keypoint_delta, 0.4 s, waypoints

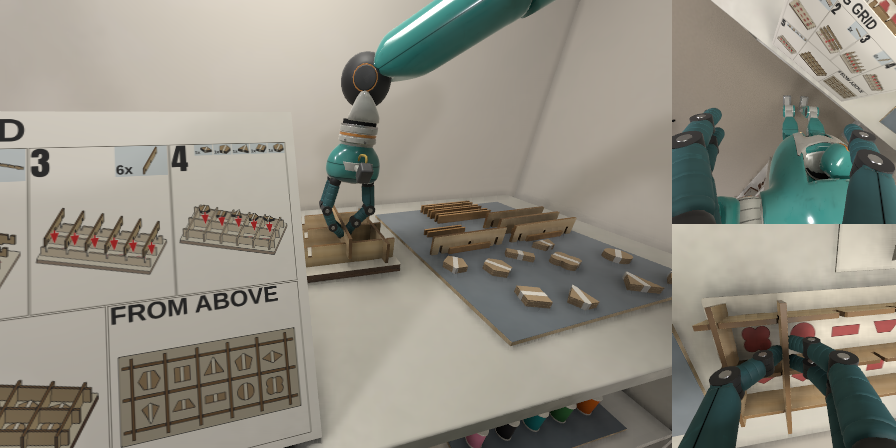R 16 191 395, -12 99 -2, -97 -12 -19, 0, tips 0 -8 145, 12 9 146, -12 9 146. L -273 -190 -41, 0 100 0, 70 0 72, 126, tips 0 75 145, 12 -74 147, -12 -74 147. Base. Head -46 25. Camera 264, 0 42 91, 100 0 0

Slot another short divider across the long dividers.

R501504500t500522488i500481491m500481490 L500499500501501499501501499 B501500500 E500500
